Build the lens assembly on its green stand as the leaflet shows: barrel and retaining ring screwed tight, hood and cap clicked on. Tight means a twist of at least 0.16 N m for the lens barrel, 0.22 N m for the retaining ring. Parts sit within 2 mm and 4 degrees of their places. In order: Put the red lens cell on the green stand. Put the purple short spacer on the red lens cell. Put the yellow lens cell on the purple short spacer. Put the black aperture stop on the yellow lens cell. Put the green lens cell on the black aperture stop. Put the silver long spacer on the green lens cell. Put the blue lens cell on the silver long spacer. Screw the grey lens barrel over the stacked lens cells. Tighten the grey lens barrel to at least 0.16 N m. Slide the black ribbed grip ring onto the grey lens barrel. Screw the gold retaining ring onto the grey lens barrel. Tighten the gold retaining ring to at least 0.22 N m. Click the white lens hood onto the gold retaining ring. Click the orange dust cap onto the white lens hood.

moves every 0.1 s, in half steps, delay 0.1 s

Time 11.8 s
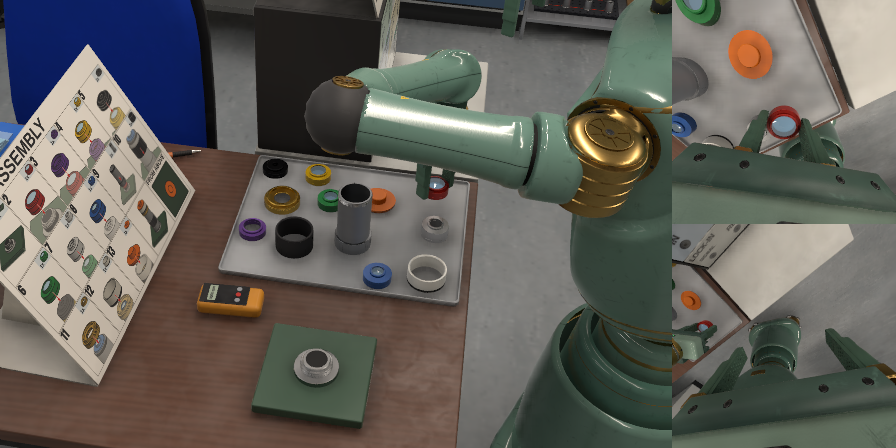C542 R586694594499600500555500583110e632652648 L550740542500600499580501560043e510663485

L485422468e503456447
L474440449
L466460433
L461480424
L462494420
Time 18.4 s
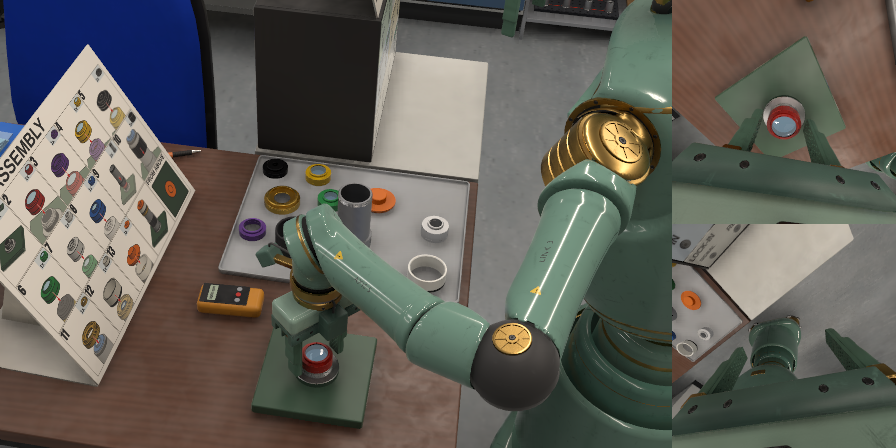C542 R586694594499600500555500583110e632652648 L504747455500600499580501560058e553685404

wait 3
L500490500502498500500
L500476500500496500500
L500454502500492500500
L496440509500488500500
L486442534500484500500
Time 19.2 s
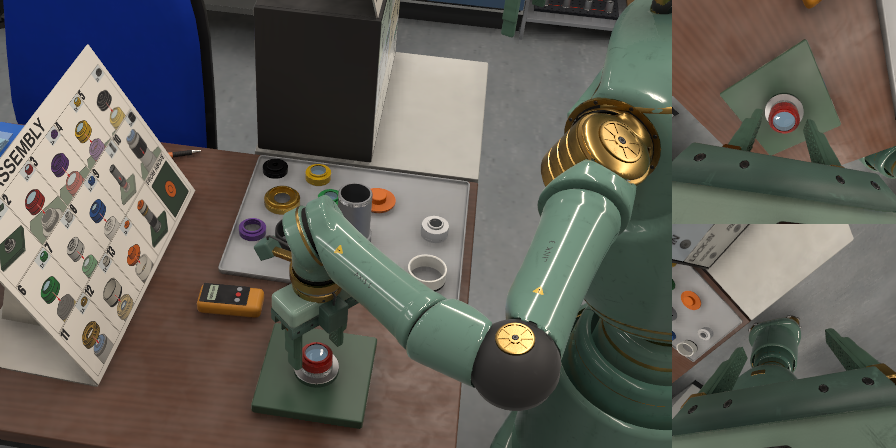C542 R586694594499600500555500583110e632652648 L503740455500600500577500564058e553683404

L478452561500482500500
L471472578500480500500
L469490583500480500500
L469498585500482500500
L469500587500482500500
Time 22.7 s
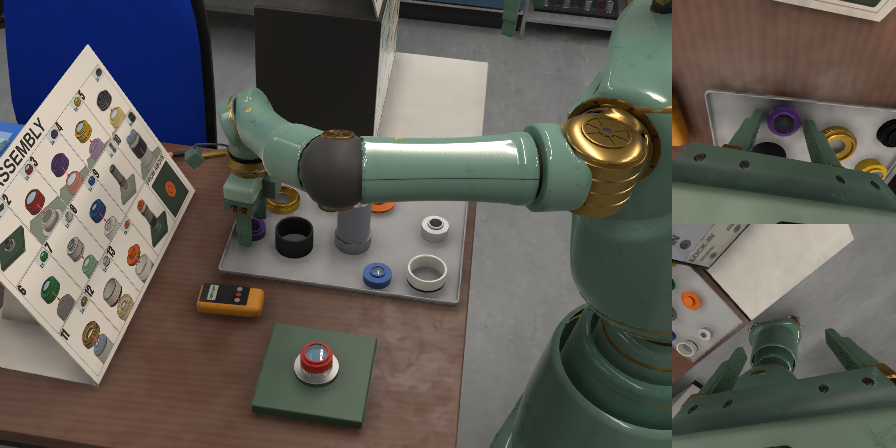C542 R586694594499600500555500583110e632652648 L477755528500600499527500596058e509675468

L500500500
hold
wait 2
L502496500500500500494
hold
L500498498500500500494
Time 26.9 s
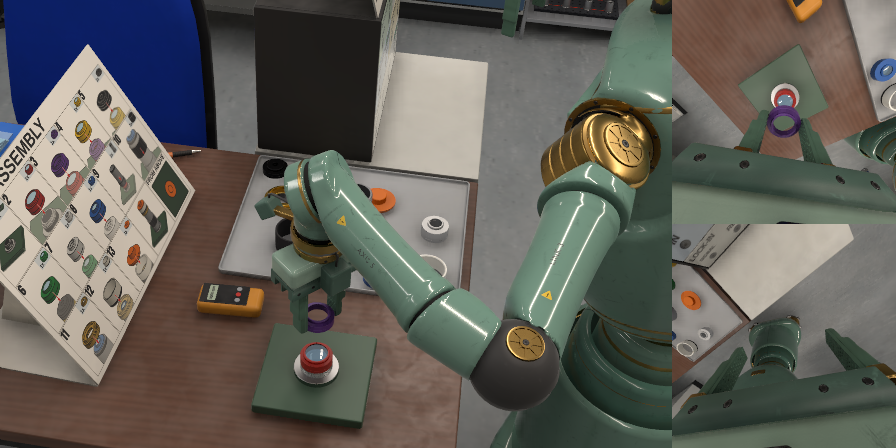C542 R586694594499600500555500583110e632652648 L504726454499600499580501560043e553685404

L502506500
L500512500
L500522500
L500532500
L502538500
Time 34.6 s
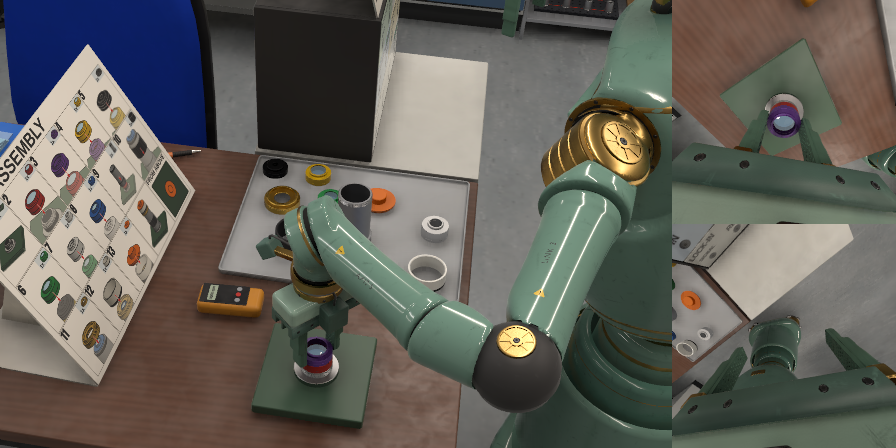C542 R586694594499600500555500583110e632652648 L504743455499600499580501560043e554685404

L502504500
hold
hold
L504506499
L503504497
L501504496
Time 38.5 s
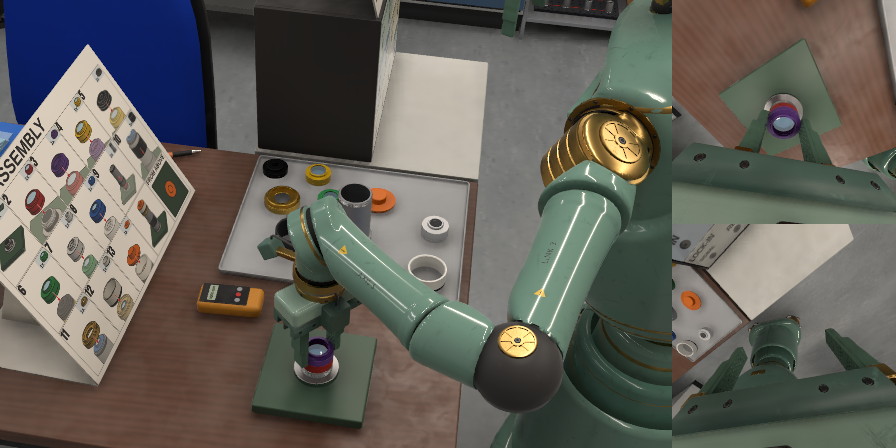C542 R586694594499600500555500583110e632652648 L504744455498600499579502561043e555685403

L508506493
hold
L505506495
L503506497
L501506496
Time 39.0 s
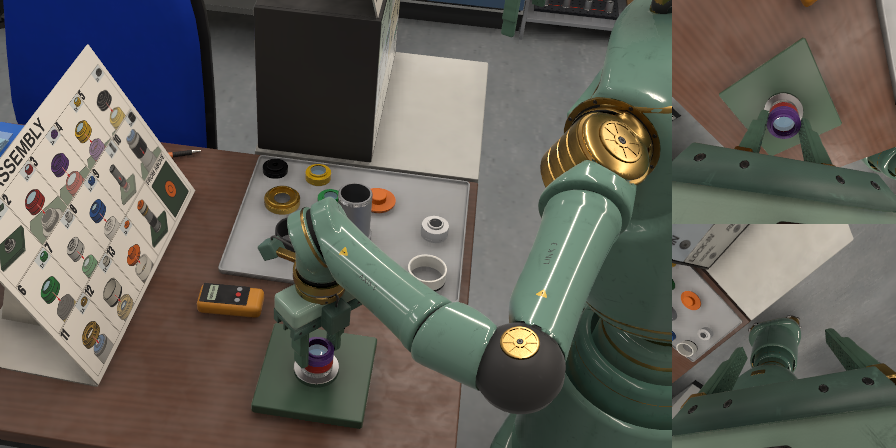C542 R586694594499600500555500583110e632652648 L504744455499600500579501561043e555685403

L498506498498502498500
L498506500
L498506500
L498506500
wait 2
L497504497
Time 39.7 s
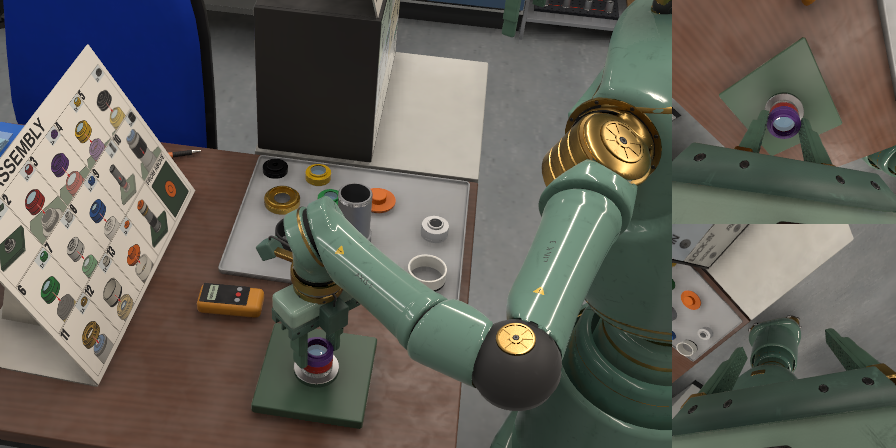C542 R586694594499600500555500583110e632652648 L504744455500600499580501560043e554685404

L494504499
hold
hold
L494506501
L491506502
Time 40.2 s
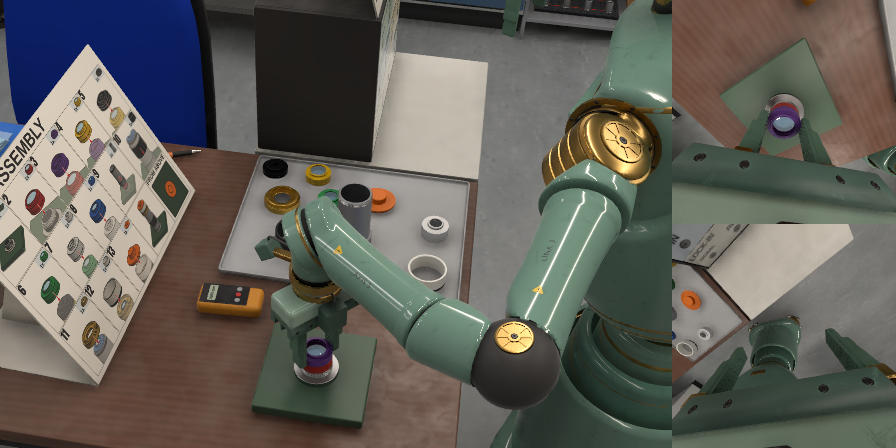C542 R586694594499600500555500583110e632652648 L504744455500600499580500560043e553684404

L489504502
L498502500500500500500
hold
hold
hold
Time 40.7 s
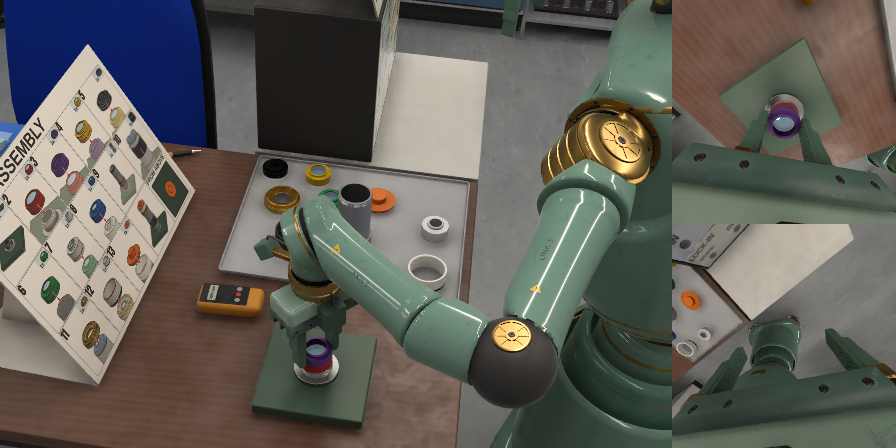C542 R586694594499600500555500583110e632652648 L504744455501600498580500560043e553684404

hold
L500500500500500500500
hold
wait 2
L500500500500500500514
L500500500500500500513
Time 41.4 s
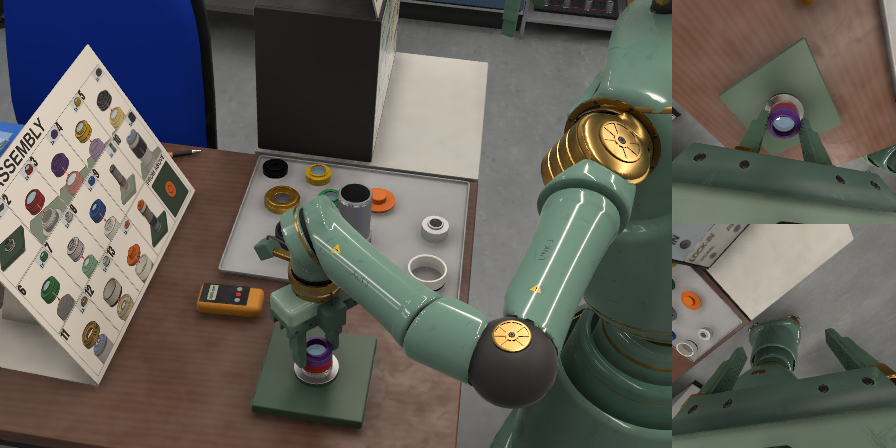C542 R586694594499600500555500583110e632652648 L504744455501600498580500560044e553684404

hold
hold
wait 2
L500490500
L500478500
L500458500
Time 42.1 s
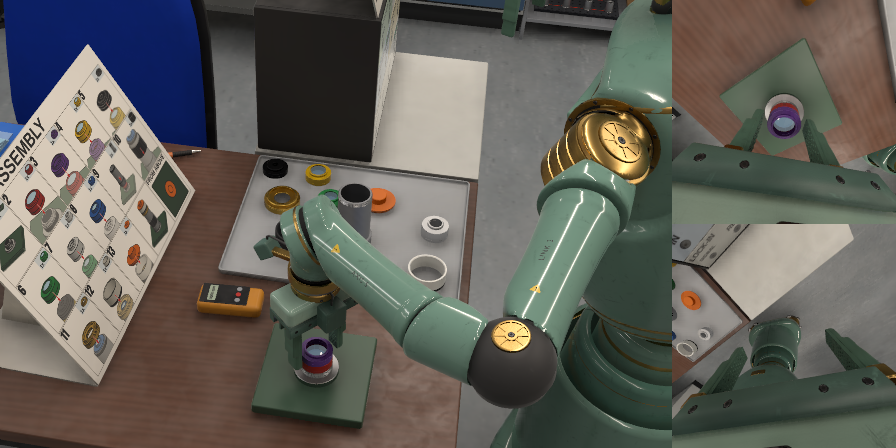C542 R586694594499600500555500583110e632652648 L503742455501600498580500560056e553684404

L499438504
L499426516500506500500
L497428534500514500500
L497448561500520500500
L497472581500522500500
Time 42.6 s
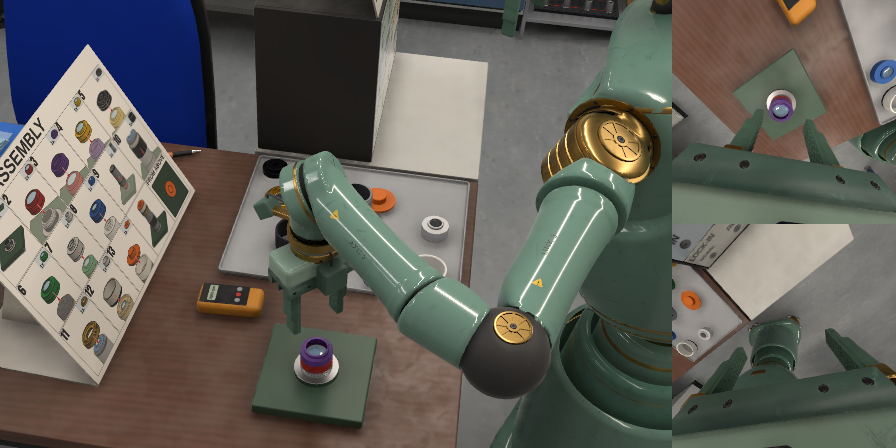C542 R586694594499600500555500583110e632652648 L503724463500600499585501552056e547679407

L497490587500522500500
L499498588500522500500
L499498590502524500500
L496498591502524500500e438464558
L497500589502524500500
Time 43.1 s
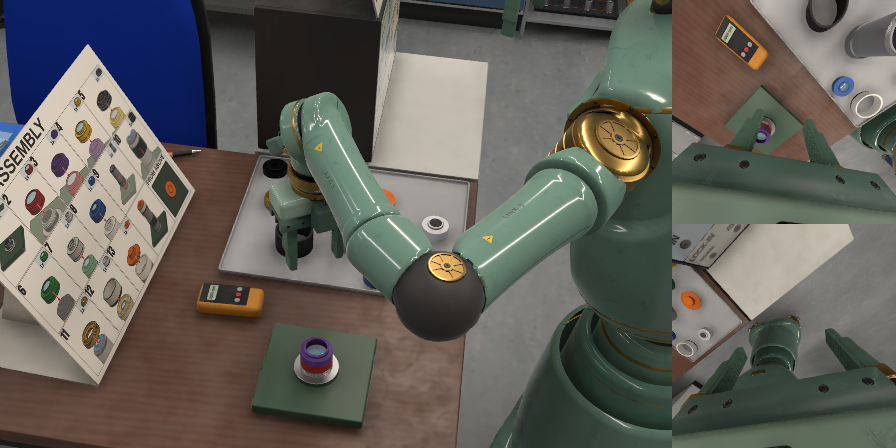C542 R586694594499600500555500583110e632652648 L502723484500600499594500535056e529670421

L497500589502524500500
L497500589502522500500
L494498591502522502500
L494498591502524502500
L496498591502524500500
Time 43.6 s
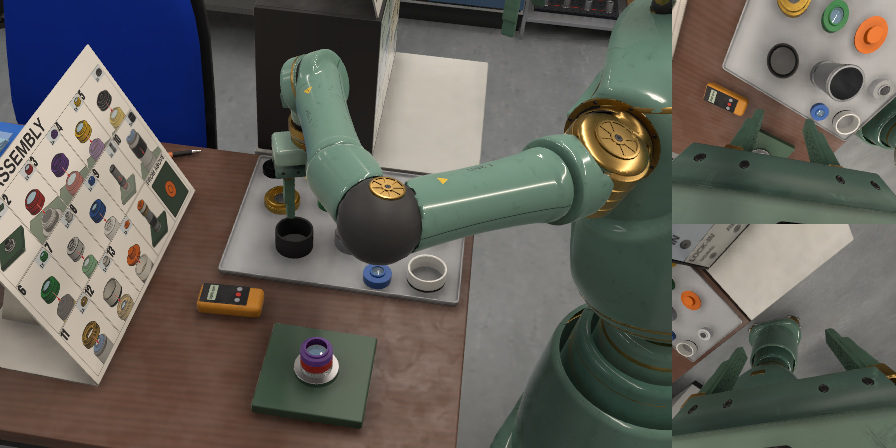C542 R586694594499600500555500583110e632652648 L501723509499600498599501514056e516664442

L496498591502524500500
L496498591504524501500
L496500591502522500500
L496502591502522502500e485496587
L497512589502518502500e490502584
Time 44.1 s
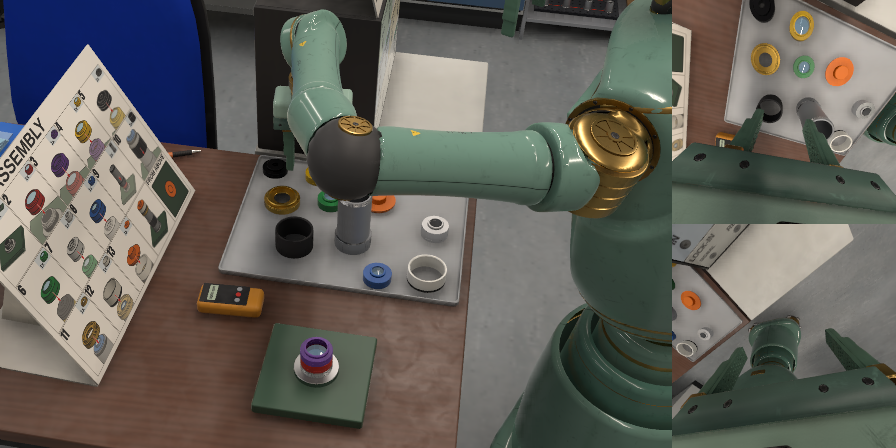C542 R586694594499600500555500583110e632652648 L500723534500600499600500492056e510662466

L497524587502512502500e494512585
L501540580
L505552569
L508556555
L507552544
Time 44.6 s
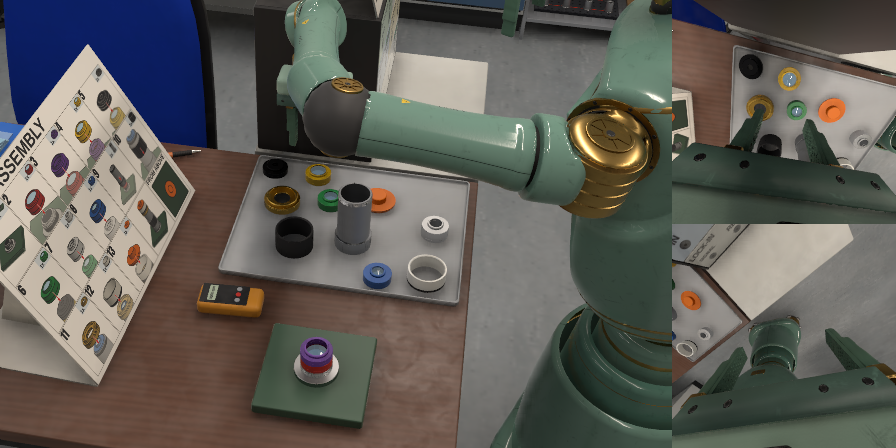C542 R586694594499600500555500583110e632652648 L501735557499600499599501484056e509668486

L504536529
L502522517
hold
L500502500
hold
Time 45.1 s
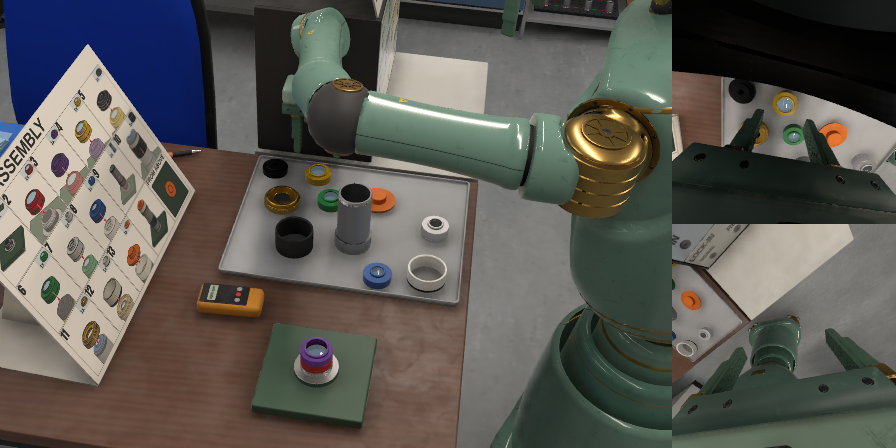C542 R586694594499600500555500583110e632652648 L502740561499600500599501484056e510672491

hold
L500504500
L500510500
L500520502
L499530504
L502534502
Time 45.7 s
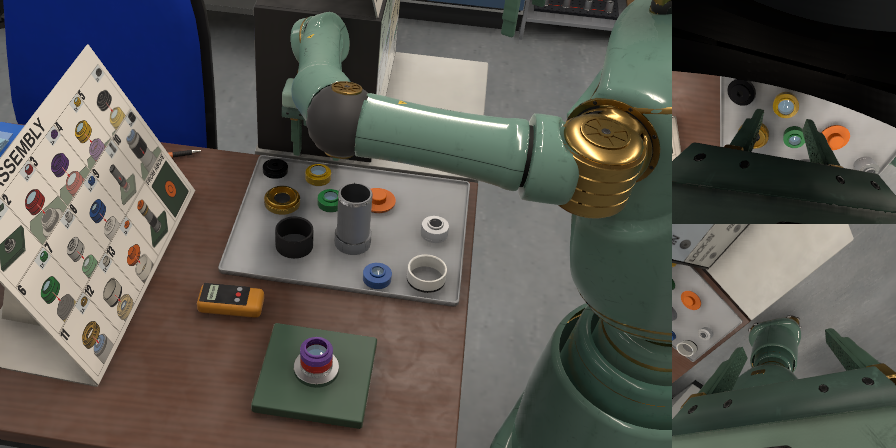C542 R586694594499600500555500583110e632653648 L502744562499600500599501484056e510675492

L502534502
L502532502
L502528500
L502522500
L502516500
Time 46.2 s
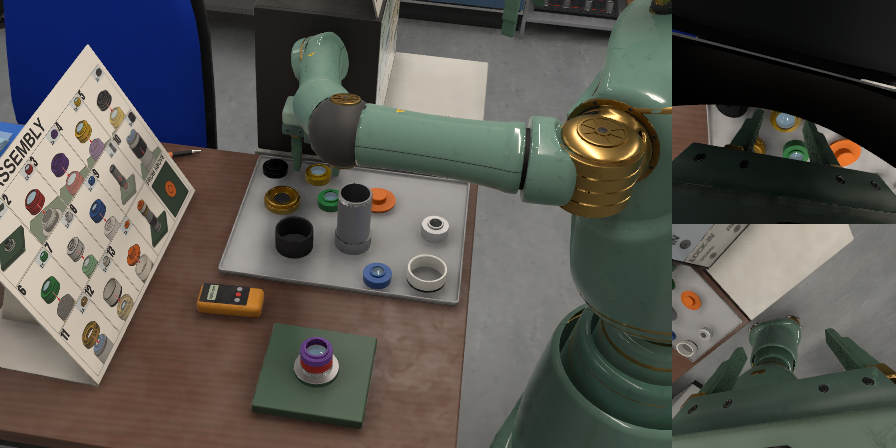C542 R586694594499600500555500583110e632653648 L502753562499600500599501484056e511680493

L500510500
L500506500
L502502500
L502500500500500498500
hold
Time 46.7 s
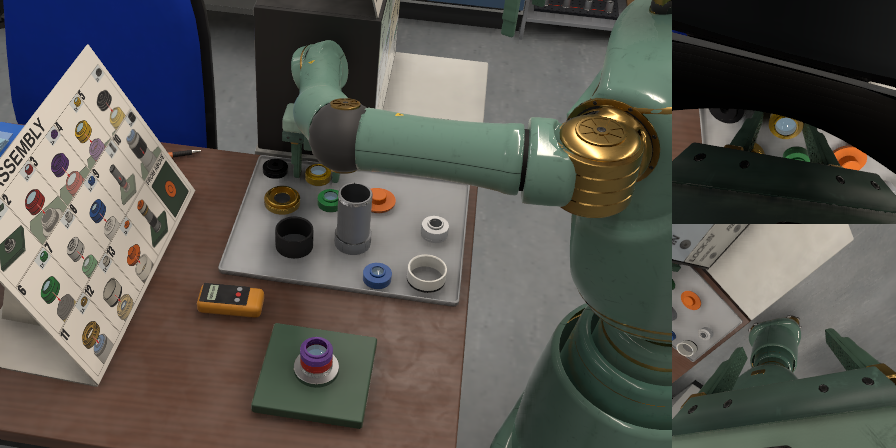C542 R586694594499600500555500583110e632653648 L502755562499600500599501484056e511681494

hold
L502498498
L504500499500500500494
hold
L502500498500500500494
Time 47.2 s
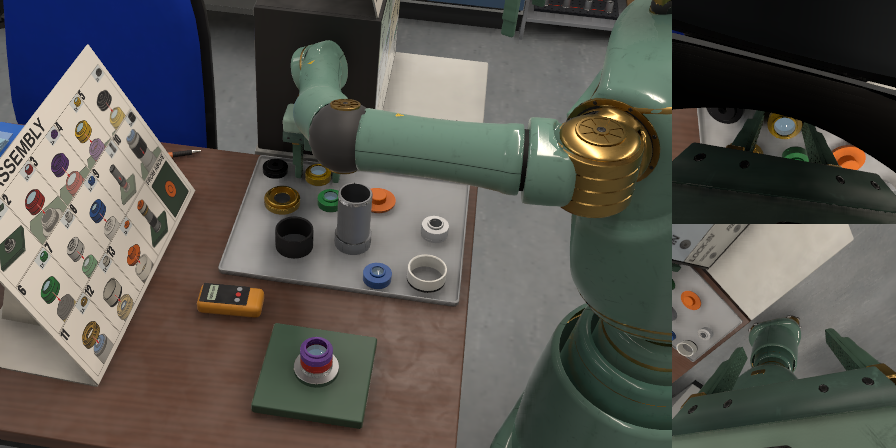C542 R586694594499600500555500583110e632653648 L503756562500600500599500484050e511682494

hold
L500498500500500500494
hold
hold
hold
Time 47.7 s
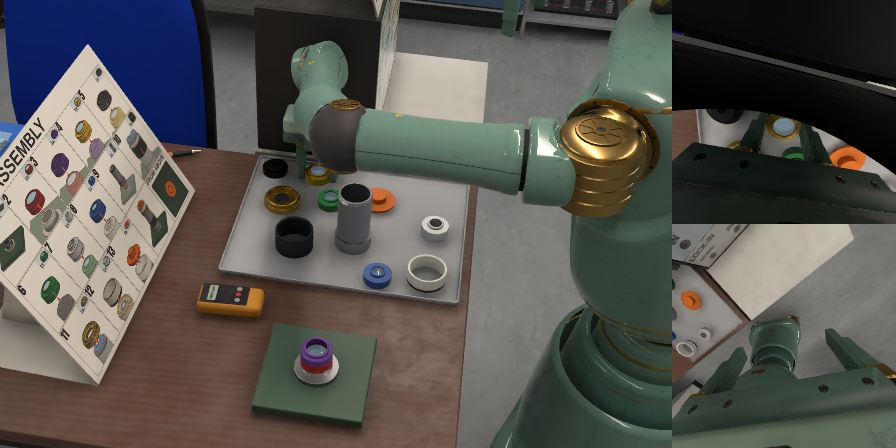C542 R586694594499600500555500583110e632653648 L502756562500600500599500484043e511682494

L500488498
L501476496
L501456494
L500438490
L500422482e497448477
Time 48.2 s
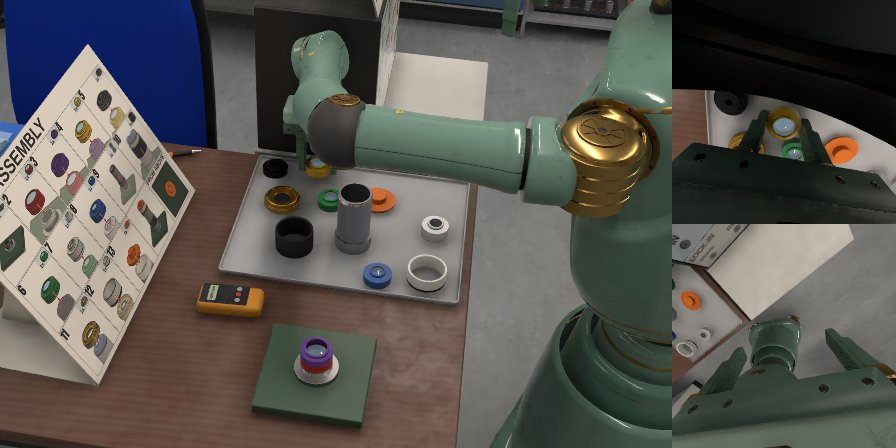C542 R586694594499600500555500583110e632653648 L502747561499600500599501484043e510676491

L500416473500500500500
L496418460
L494426445
L494436433498492500500
L498448424498482500500
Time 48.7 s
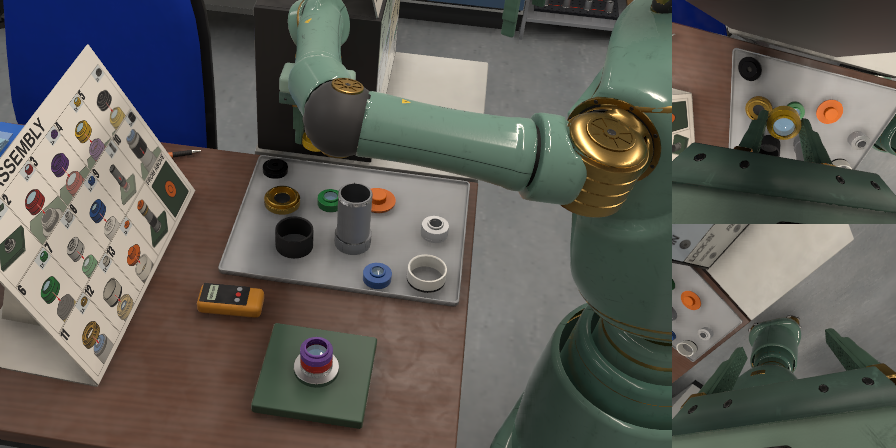C542 R586694594499600500555500583110e632652648 L501726549499600501599501487043e509663478

L500464416498478500500
L501480410498476498500
L502492408498476498500
L504498409500476500500
L506500407500476500500
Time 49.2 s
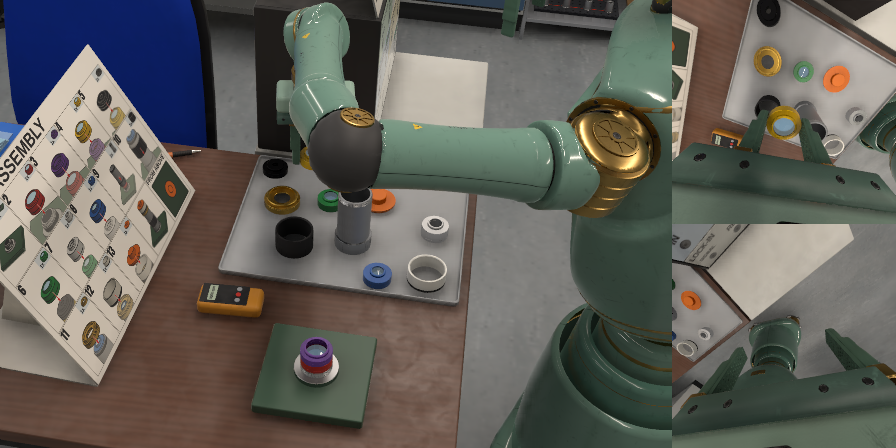C542 R586694594499600500555500583110e632652648 L501721526499600501600501508043e512661454

L507500403498476500500
L503500404498476500500
L501502404498474498500
L504502407498474498500
L506500407498476500500
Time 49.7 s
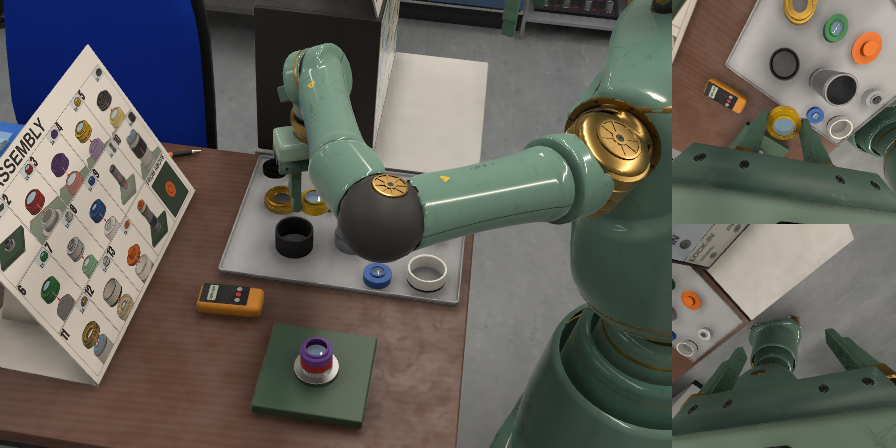C542 R586694594499600500555500583110e632652648 L502721500499600501595501531043e522665430

L506500407498476500500
L504502407498476500500
L504502407498476500500
L506502407498476500500
L506502407498476500500
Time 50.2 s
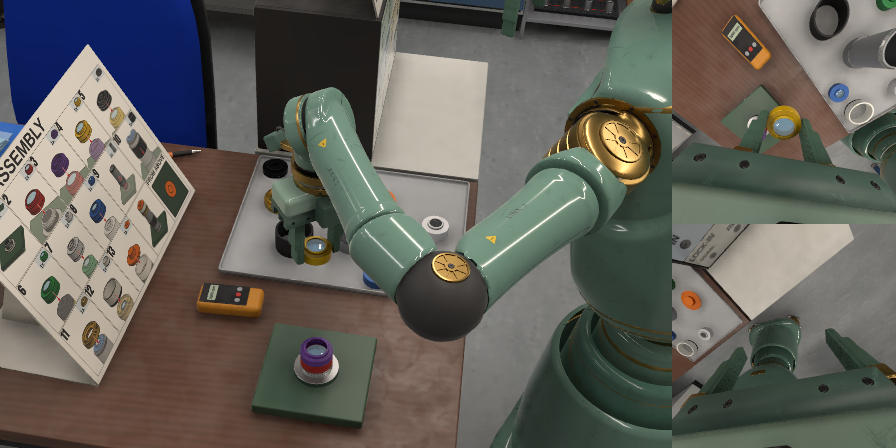C542 R586694594499600500555500583110e632652648 L503721473499600500585501553043e538674412

L506504407498480500500e564542461
L505522413498488500500e563544465
L504542425e557544474
L505556450
L503560476
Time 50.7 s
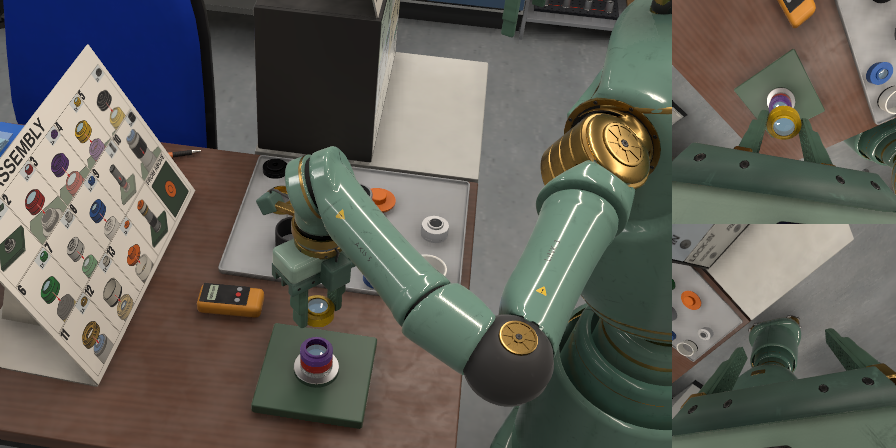C542 R586694594499600500555500583110e632653648 L504731454499600499581501559043e554685404

L502546492
L500530498
hold
L502502500
hold
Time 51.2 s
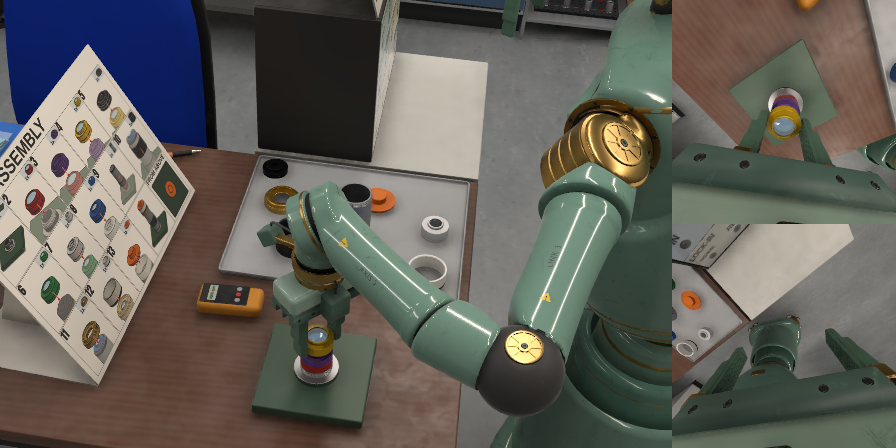C542 R586694594499600500555500583110e632652648 L504737454499600499581501559043e555686403

hold
L500500502
L500504502500498498500
L499506504
L499506504
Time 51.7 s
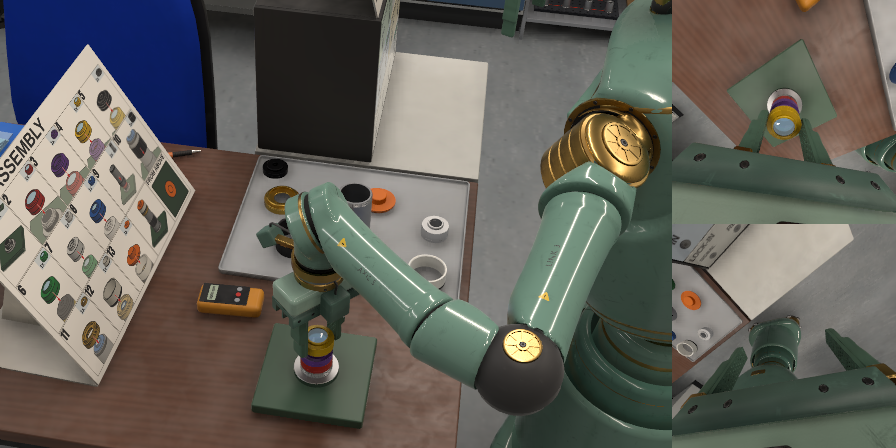C542 R586694594499600500555500583110e632652648 L504738455500600499580501560043e554686403

L498506502
hold
L500500500
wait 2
L502500500
hold
L504500501
L502502500
